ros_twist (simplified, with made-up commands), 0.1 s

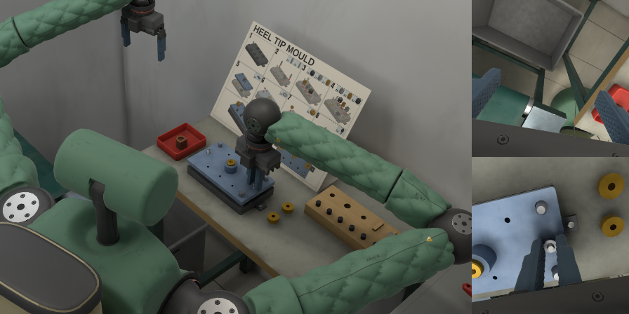R 550 -39 67, -1 0 -100, -24 -97 0, 14. L 719 439 183, 1 0 -100, 0 -100 0, 110. Camera -594 -631 1283, 65 37 -66, 54 -84 6

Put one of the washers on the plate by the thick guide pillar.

right_twist: {linear: {x: -0.005, y: -0.008, z: -0.017}, angular: {x: 0.00, y: 0.00, z: 0.00}}
right_gripper: {position: 0.012}
left_twist: {linear: {x: 0.000, y: 0.000, z: 0.000}, angular: {x: 0.00, y: 0.00, z: 0.00}}
left_gripper: {position: 0.110}
